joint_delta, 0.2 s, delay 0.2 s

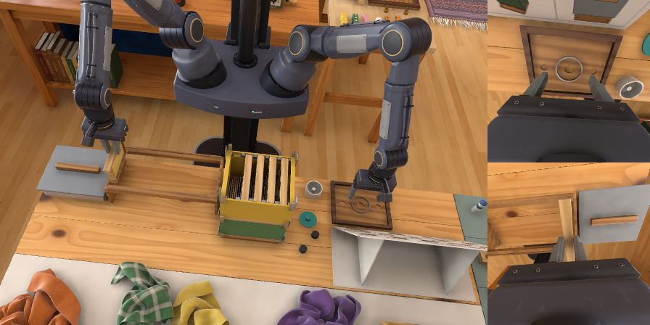R joints 19 26 -1 106 -27 45 -1, 409 -353 187, 0 0 -100, 0 -100 0, 18. L joints 28 44 -11 98 -19 29 -20, 396 439 58, 0 0 -100, 0 -100 0, 82. Torso joints 568. Camera 1058 41 1122, -57 -1 -82, -9 99 6

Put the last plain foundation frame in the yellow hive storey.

R410425537469526644564491 L500500500499500500500500
